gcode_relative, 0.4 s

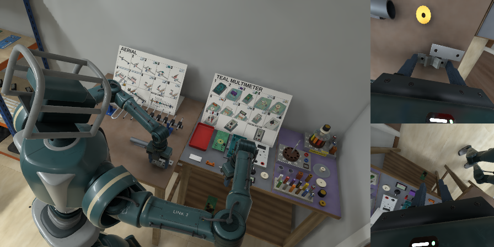R 461 -381 182, 0 0 -100, -92 39 0, 32. L 396 -39 19, 1 0 -100, 37 -93 0, 71. Base. Camera -141 -558 1056, 57 42 -71, 68 -73 11

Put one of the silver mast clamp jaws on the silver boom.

T2 G91 G1 X0.9 Y37.1 Z35.5 A0.0 B0.0 C0.0 S59.6
